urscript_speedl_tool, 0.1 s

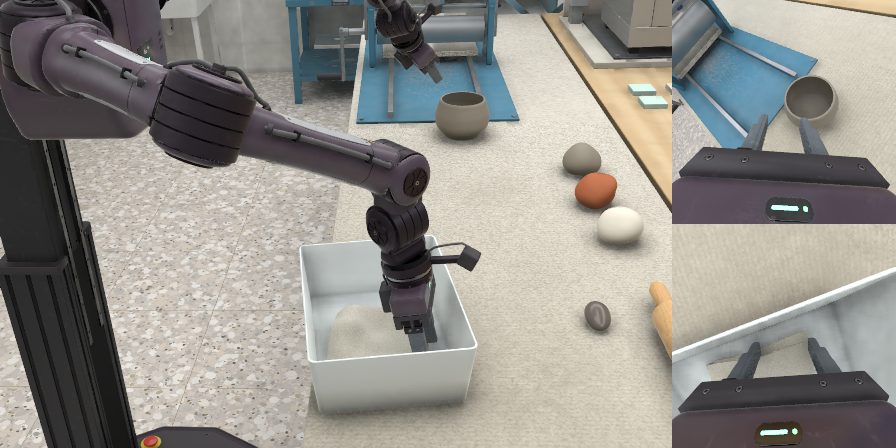R 99 696 894, 19 98 -8, -19 -4 -98, 68. L 192 553 1743, 42 72 56, 48 34 -80, 45. Camera 721, -2 48 88, 100 5 0

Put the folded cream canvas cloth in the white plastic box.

speedl(in_tool([0.006, 0.004, -0.056, 0.01, -0.02, -0.03]), a=5) # right
rq_move(97) # right
speedl(in_tool([0.000, 0.000, 0.000, 0.00, 0.00, 0.00]), a=5) # left
rq_move(150) # left
